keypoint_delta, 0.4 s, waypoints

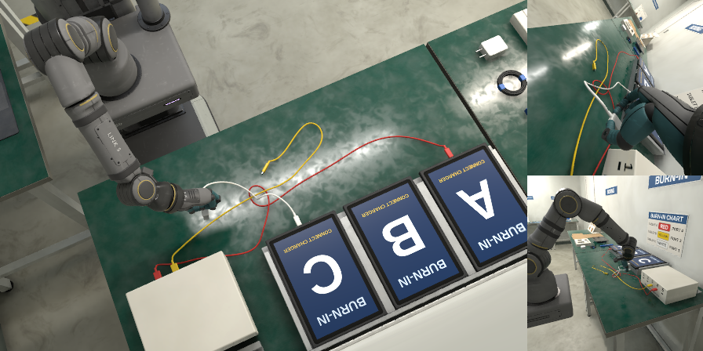R -219 1204 343, 5 99 -15, 97 -1 25, 5, tips 15 26 91, 16 50 91, 5 38 53. Base. Camera 2081, -6 94 33, 100 7 0

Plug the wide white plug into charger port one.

R492553436510498493499499496t502518490i503483489m500500500 B500500500
